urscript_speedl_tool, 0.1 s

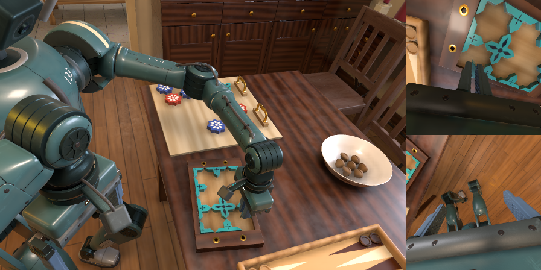R -137 412 211, 0 100 0, -42 0 -91, 110. L 159 633 400, -1 100 1, -29 -1 96, 9. Base. Camera 701, 5 68 73, 100 -8 0

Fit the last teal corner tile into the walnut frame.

speedl(in_tool([0.000, 0.000, 0.000, 0.00, 0.00, 0.00]), a=5) # right
rq_move(0) # right
speedl(in_tool([-0.011, -0.061, 0.040, 0.00, 0.01, 0.39]), a=5) # left
rq_move(240) # left
set_base([0.000, 0.000, 0.00])
